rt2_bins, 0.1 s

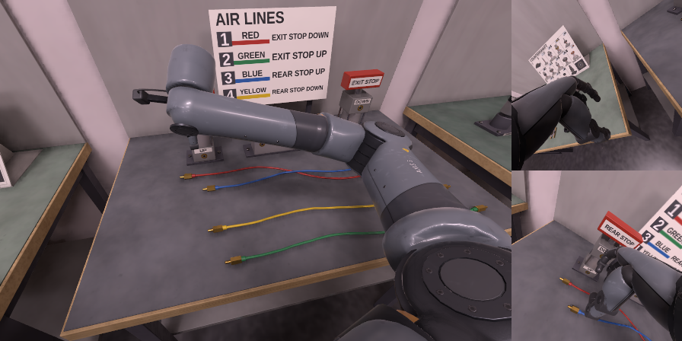R 614 -127 172, 3 9 -100, 94 -34 0, 25, tips 18 17 108, 26 74 109, 6 44 75, -13 40 67. L 439 374 163, 0 0 -100, -100 -1 0, 38, tips 17 -9 123, 27 -84 125, 6 -44 75, -13 -40 67. Base. Head -28 42. Camera 124 -39 492, 66 -35 -67, -47 -88 0

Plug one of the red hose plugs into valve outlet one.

0 133 132 118 129 128 125 204 128 128 128 128 126 128 128 128 128 128 128 128 128 128 128 128 128 128 153 128 128 128 128 128 128 128 128 128 128 128 128 128 128 128 128 128
